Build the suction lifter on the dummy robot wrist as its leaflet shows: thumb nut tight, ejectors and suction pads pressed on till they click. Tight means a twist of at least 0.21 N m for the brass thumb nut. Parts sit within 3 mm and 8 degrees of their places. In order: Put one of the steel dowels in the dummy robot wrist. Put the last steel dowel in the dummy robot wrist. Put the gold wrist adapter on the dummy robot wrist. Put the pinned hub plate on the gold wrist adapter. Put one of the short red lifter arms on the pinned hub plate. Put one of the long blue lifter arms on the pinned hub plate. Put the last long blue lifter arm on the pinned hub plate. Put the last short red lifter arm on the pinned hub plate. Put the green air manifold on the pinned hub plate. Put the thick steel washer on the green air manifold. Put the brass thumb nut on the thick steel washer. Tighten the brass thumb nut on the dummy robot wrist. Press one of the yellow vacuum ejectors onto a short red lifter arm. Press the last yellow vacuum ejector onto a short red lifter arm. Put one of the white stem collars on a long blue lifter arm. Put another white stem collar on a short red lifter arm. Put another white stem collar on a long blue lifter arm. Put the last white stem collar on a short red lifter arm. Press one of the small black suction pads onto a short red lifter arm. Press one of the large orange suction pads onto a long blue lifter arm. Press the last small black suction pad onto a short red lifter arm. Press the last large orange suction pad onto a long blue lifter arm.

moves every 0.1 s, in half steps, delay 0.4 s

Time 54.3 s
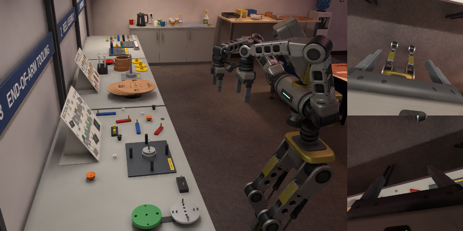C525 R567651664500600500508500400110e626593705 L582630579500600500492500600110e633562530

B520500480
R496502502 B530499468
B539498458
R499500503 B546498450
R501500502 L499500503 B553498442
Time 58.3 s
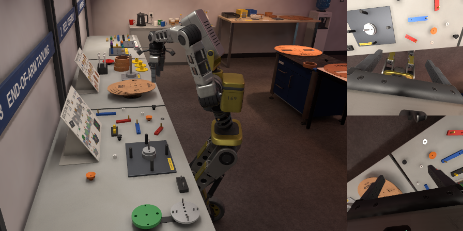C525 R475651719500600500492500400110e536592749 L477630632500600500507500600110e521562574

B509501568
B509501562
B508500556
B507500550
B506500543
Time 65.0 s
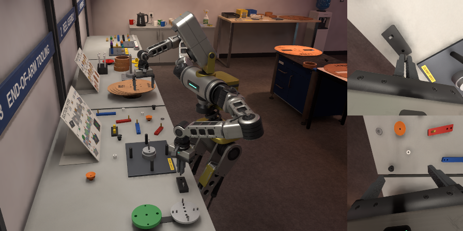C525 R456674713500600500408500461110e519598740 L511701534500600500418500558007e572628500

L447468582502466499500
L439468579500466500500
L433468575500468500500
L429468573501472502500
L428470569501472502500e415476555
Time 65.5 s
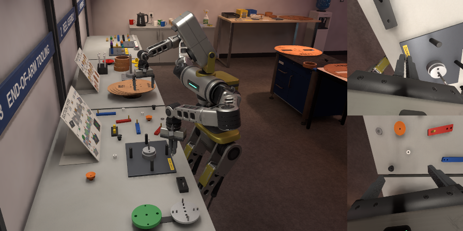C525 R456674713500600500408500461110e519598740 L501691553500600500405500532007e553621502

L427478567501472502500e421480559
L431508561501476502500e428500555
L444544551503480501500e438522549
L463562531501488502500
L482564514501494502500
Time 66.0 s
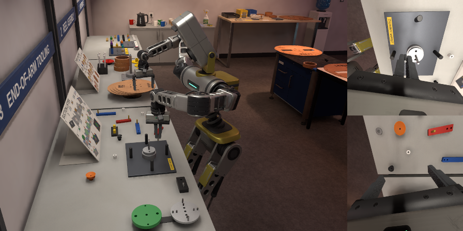C525 R456674713500600500408500461110e519598740 L483683574500600499400500503007e525614515

L495550502
L499532498500500500500
L502518499
L500512500
hold
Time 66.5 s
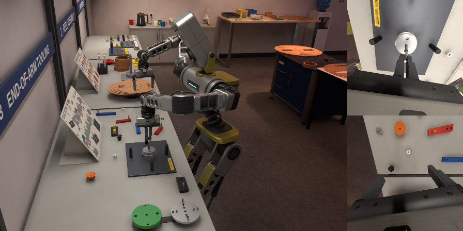C525 R456674713500600500408500461110e519598740 L472695584500600500401500490007e511619526

hold
hold
hold
L502502499
L502506499
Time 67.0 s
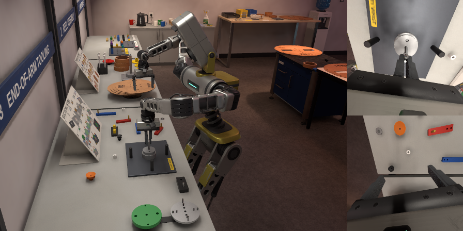C525 R456674713500600500408500461110e519598740 L472699584500600500400500490007e510622526

L500510500
L499510498
L500510500
L500510500
L500510500
L500510500
L500510500
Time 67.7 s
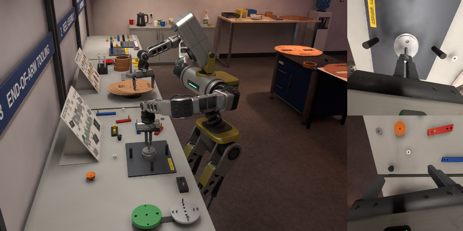C525 R456674713500600500408500461110e519598740 L472701583500600500400500490007e510623526

L500510500
L500510500
L500508500
hold
hold
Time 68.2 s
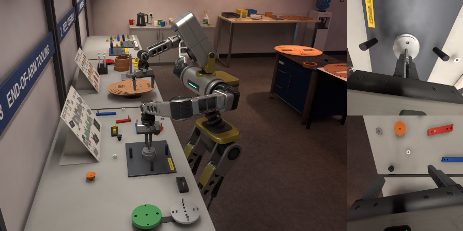C525 R456674713500600500408500461110e519598740 L472703583500600500400500490007e510624527

L500502500500500500517
hold
hold
hold
L500490500
L500472500
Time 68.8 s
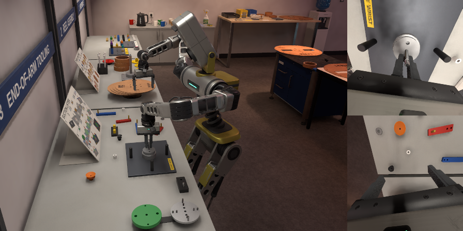C525 R456674713500600500408500461110e519598740 L472705583500600500400500490024e509625527

L499446498
L499420498
L513422479
L538452446
L554484419e576484438
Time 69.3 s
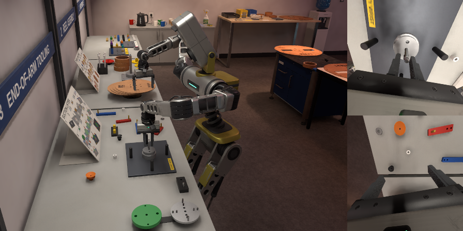C525 R456674713500600500408500461110e519598740 L472700583500600500400500490024e510624527

L559504411
L559514411
L559518411
L559518411
L559520411
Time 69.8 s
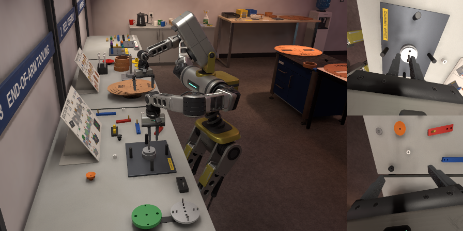C525 R456674713500600500408500461110e519598740 L480687570500600500401500490024e521616517

L559520411e606518473
L560518413e606518482
L557518412e605522491
L558522413e602526499
L552522420e587526505
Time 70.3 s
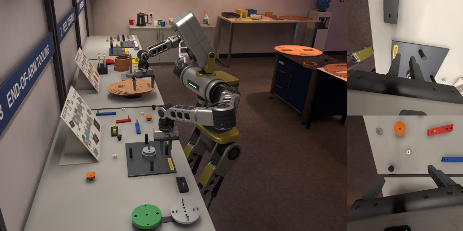C525 R456674713500600500408500461110e519598740 L496692546500600500400500490024e549620503

L545520432
L531520451
L518520472
L509514485
hold
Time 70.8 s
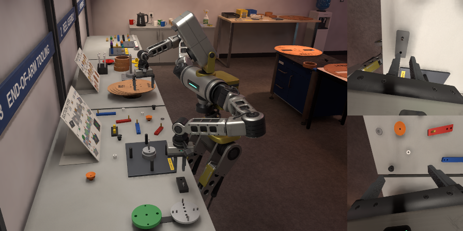C525 R456674713500600500408500461110e519598740 L511698523500600500400500490024e577627501

hold
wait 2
L500516500
L499534498
L499542498
L500540500
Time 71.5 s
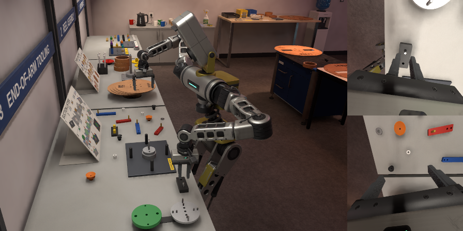C525 R456674713500600500408500461110e519598740 L515701517500600500400500490024e583629502

L500530500
L500518500
L500508500
hold
L500500500
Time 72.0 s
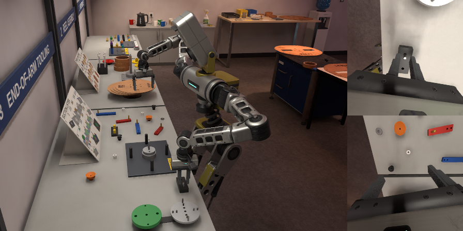C525 R456674713500600500408500461110e519598740 L515709517500600500400500490024e581630501

hold
L500500500500500500476
hold
hold
hold
L500498500
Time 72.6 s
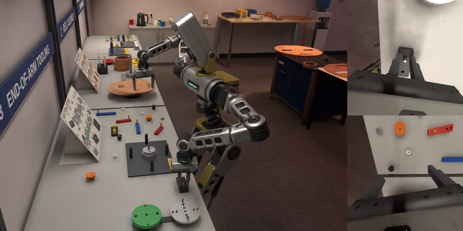C525 R456674713500600500408500461110e519598740 L515712517500600500400500490024e580631501

L500484500
L497468503
L484456522
L469452544
L453462562e435474491
L443476575e412472493
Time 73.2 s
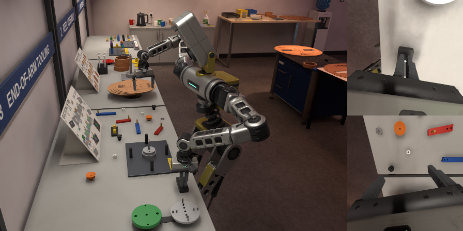C525 R456674713500600500408500461110e519598740 L515710517500600500400500490007e581631501

L441486580e402476499
L440490583e397482508
L439490581e399484514
L439492581e399486523
L439494581501500502500
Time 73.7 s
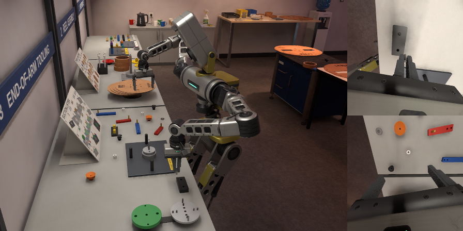C525 R456674713500600500408500461110e519598740 L505700530500600499401500490007e568626500

L441494580
L443492580
L444494577
L452496565
L462500552
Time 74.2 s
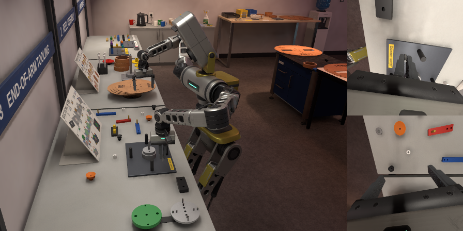C525 R456674713500600500408500461110e519598740 L489698552500600499401500490007e539622506

L474504535
L485508520e479496518
L494508507e491498508
L498506501
L500506500
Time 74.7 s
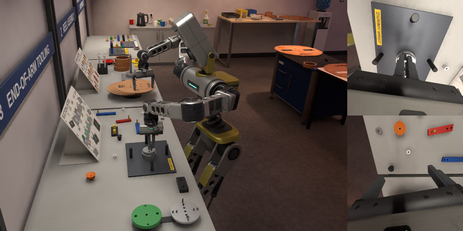C525 R456674713500600500408500461110e519598740 L476697571500600500400500490006e519622518

hold
L500500500
hold
hold
L500502500
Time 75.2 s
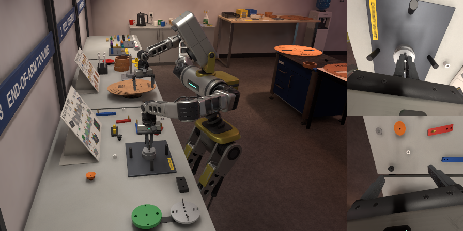C525 R456674713500600500408500461110e519598740 L474699574500600500400500490006e516622520

L500504500
L500508500
L500510500
L500510500
L500510500
L500510500
L500510500
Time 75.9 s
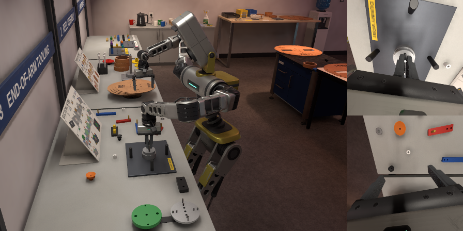C525 R456674713500600500408500461110e519598740 L474700574500600500400500490006e516623520

L500510500
L500510500
L500510500
L500508500
L500504500
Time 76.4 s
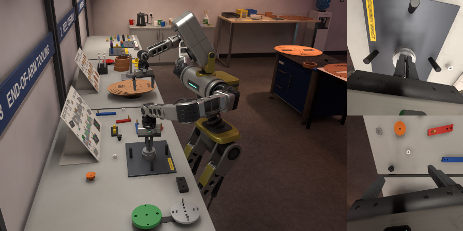C525 R456674713500600500408500461110e519598740 L474703574500600500400500490006e516624520

L500502500
hold
hold
R500500500500500500468 L500502500500500500513
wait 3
R490504498500506500500 L500490500
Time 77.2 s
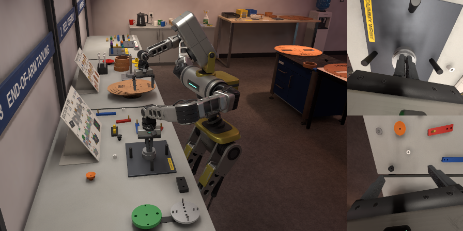C525 R456674713500600500408500461110e519598740 L474704574500600500400500490006e515625520

R472510497497514499500 L500472500
R447518493492528497500 L513456490500498500500
R421526489488542497500 L539448470500494500500
R404532485486552497500 L561452449500490500500
R396534482487556499500 L576462438502490499500
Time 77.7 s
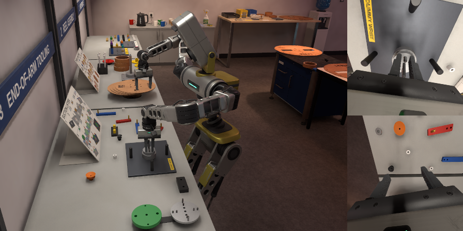C525 R455674712500600500407500462078e518598741 L474704574500600500400500490019e515625520

R393534481486558502500 L582474433501490497500e602484449
R392534484485558505500 L584480433499488498500
R391534486485558506500 L584480433499488498500
R389534485487558506500 L586480432499488498500
R389534485488558507500 L585482430499488498500
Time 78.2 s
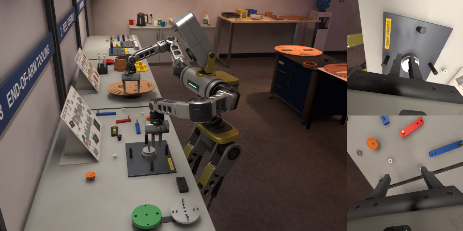C525 R433681710501599489400501501078e498608742 L486692564499600500401499484019e530619510

R387534486487558510500 L583482431499490498500
R385532487489558514500 L586482432499490498500
R386532489491560515500 L586482432499488498500
R387532491493558514500 L585482430499488498500
R387532491493558514500 L583480431499488498500
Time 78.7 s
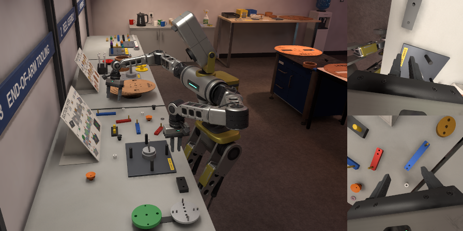C525 R401692705486597478418501558078e476636736 L510686544499600500404499472019e572622501

R396530491496554515500 L584482433499488498500e604560557
R413528495497544514500 L585482430499488498500
R436522498499532512500 L586482432499490498500e573540562
R458520499501520508500 L586482432499490498500e566512561
R478512501502510505500 L579484437499490498500e556492554
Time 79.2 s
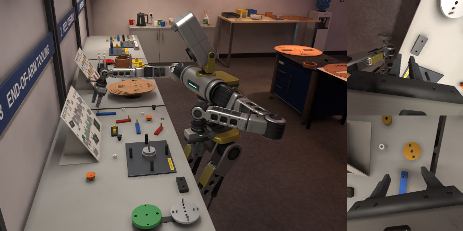C525 R374701703467592482455501589078e464651723 L531681527499600500407499463019e600633508

L566486447499490498500e543480542
R496498502 L550488460499492498500e525478528
L534492472e517482519
L519496483499498498500e508486509
L508498492e503494503
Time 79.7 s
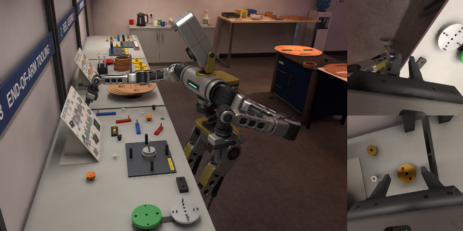C525 R359707702456589491481500598078e455654709 L554675508499600500412499453019e623640526

hold
L500500500500500500500
hold
R500506500
R500520500500502500500
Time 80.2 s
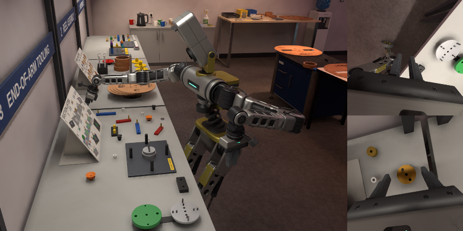C525 R359707702456589491480500598078e455654709 L561674502500600500413500450019e625638529

R499532498
R500536500
R500532500
R500522500
R500512500
R500506500
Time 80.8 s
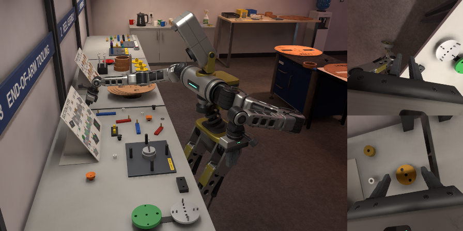C525 R358711702456589492481500598078e455655708 L561674502500600500413500450019e625638529

hold
hold
hold
R500498500500500500460
R500498500500500500460
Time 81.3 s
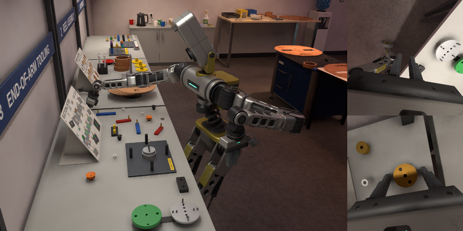C525 R358716702456589492481500598078e454657706 L561674502500600500413500450019e625638529

R500500500500500500460
R500500500500500500460
R500500500500500500490
R500500500500500500490
R500500500500500500490
hold
R500490500
R500472500
R505444496
R512418488498496501500
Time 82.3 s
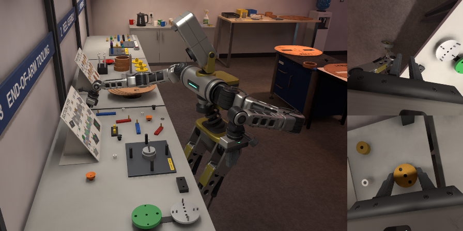C525 R358716702456589492481500598057e454657706 L561674502500600500413500450019e625638529

R524408474498492501500
R542414456500488500500
R556436438500484500500
R568460426499480498500
R575478417499478498500
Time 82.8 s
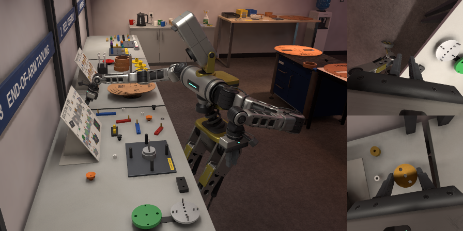C525 R361700699455589490479500598057e457652714 L561674502500600500413500450019e625638529

R579488415499478498500
R579492415499478498500
R578492414499476498500
R578492414497476499500
R579492415497478499500
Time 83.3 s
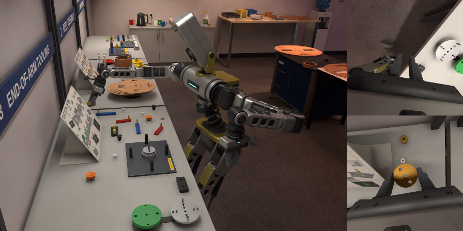C525 R377689681457589484464499593057e463649723 L561674502500600500413500450019e625638529

R577492416500478500500
R576492414500478500500
R578490414499478498500
R577490416499478498500
R578492418500476500500e477514468
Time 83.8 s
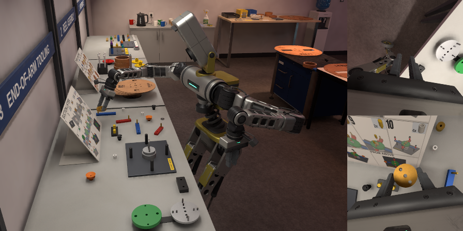C525 R398687658462589475445500584057e466648726 L561674502500600500413500450019e625638529

R578492418500478500500
R579490415499478498500
R579490415499478498500
R578490418500478500500
R578490418500478500500
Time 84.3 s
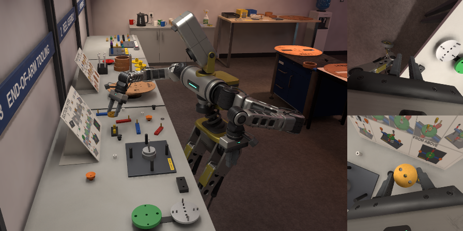C525 R421684633468589467428499569057e460654717 L561674502500600500413500450019e625638529

R578492418499478498500
R578492418497478499500
R578490418498478501500
R578490418500478500500
R578492420500478500500
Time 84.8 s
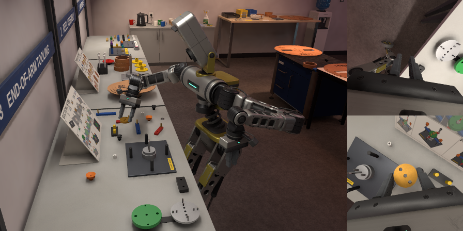C525 R440682612476589462416500554057e454659702 L561674502500600500413500450019e625638529

R578496420500478500500
R571506427500480500500
R557518440499484498500
R538526462497488499500
R520528480
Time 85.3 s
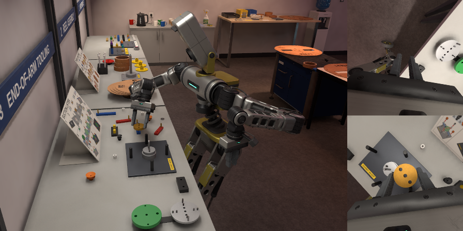C525 R461680590484589458406500535057e449662677 L561674502500600500413500450019e625638529

R508522492500498500500
R502514499
R500506500
hold
hold
